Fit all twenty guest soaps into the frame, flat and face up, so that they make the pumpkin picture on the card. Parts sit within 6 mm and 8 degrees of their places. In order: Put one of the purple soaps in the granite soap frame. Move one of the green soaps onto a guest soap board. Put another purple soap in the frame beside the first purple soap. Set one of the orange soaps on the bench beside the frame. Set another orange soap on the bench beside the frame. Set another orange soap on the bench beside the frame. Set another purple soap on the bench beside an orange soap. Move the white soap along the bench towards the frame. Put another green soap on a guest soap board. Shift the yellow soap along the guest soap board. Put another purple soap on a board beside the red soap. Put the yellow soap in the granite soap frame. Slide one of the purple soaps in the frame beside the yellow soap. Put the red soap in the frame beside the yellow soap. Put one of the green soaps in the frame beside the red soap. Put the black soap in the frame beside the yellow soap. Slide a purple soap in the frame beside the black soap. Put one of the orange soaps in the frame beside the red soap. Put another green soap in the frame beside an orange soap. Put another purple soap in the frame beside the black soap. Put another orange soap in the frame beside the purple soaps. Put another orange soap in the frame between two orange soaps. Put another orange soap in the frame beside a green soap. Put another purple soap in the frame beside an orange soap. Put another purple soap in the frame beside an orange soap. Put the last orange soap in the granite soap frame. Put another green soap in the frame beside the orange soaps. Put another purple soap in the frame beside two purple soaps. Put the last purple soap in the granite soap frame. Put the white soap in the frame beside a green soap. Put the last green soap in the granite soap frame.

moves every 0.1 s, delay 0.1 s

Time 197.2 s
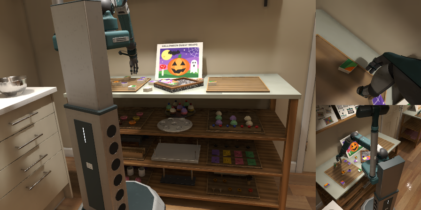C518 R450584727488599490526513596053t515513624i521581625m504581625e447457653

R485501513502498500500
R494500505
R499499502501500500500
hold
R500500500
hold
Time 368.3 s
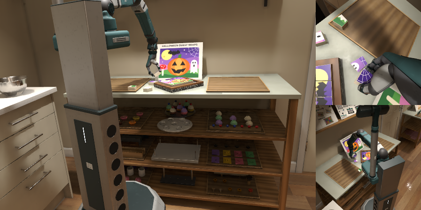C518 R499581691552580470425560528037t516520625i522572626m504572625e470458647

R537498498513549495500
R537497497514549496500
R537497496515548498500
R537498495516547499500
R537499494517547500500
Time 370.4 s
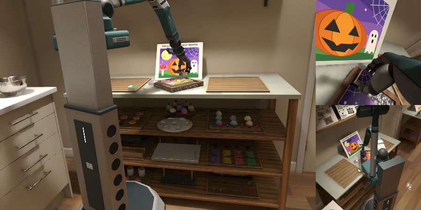C518 R545582684485599507584510553037t516520625i522572626m504572625e496454628

R500508500
R499505500
R497503500
R497501500
R497501499
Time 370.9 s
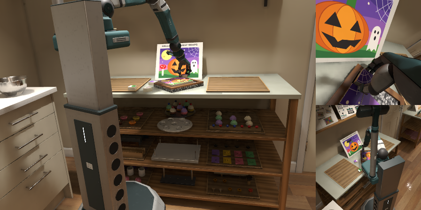C518 R544586684484599507584510553037t516520625i522572626m504572625e497458629

R498501500499500501500
R499501501498500502500
R500502502496500504500
R500503503495500505500t500506499i499495499m500498500
R500503502496500504500t500502500i500498500m500499500
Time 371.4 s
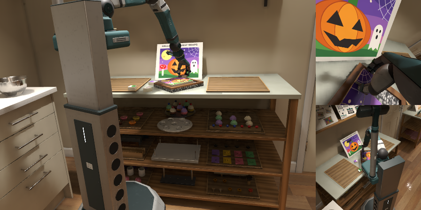C518 R543587684481598504584514553037t516520625i522572626m504572625e496459629

R500503500t500499500i500501500m500501500
Rt501497500i500503500m500503500
Rt501495500i500505500m500505500
Rt500492500i500509500m500507500
Rt500492500i500506500m500507500
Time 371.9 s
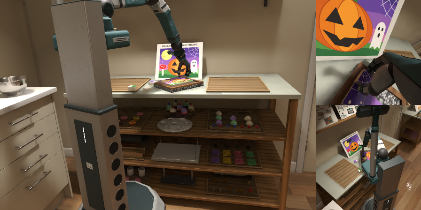C518 R543588684477597500583519553043t515517624i521575626m504575625e497460629

Rm500507500
Rt500500499m500507501
Rt500502500m500507501
R500497500m500507501
R500491500t500502500
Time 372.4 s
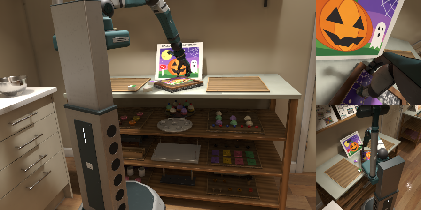C518 R543588684478597500583519553053t515512624i521581626m504579625e497460629

R499484501
R496481500500499500500t500499500i500501500m500499500
R487487498500497499500m500498500
R474496496499493498500m500497500
R458500496498488497500
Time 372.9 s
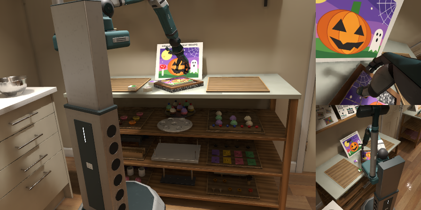C518 R539581683479598500581518555056t515512624i521582626m504583625e495453629

R445501496498485496500m500499500
R437503494498482496500
R436505494498481496500
R443509496499483496500
R454512497499486497500
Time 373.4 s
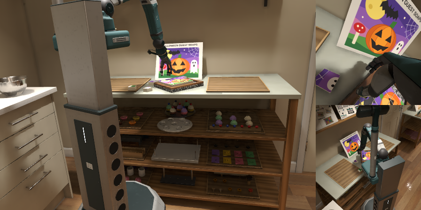C518 R509583681488599491562514578055t515511624i521582626m504582625e484444634

R470510499499491498500
R484506500499495500500
R493503500
R497501501500500500500
hold
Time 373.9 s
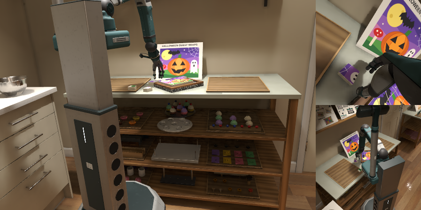C518 R498586680492599489552514584055t515511624i521582626m504582625e478446638

R500500500
R499500500500500500500
R494500503500499500500
R488501507500497500500
R481507510500495500500
R478514512500494500500
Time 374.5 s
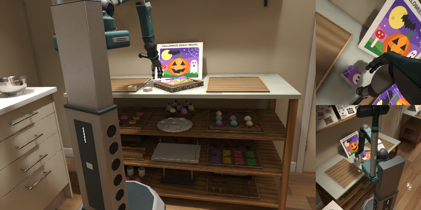C518 R496587681492599489550514585055t515511624i521582626m504582625e476446640

R485519509500496500500
R494520504t500505500i500495500m500495500
R498513501
R499506500t500505500i500495500m500495500
Rt500504500i500494500m500495500
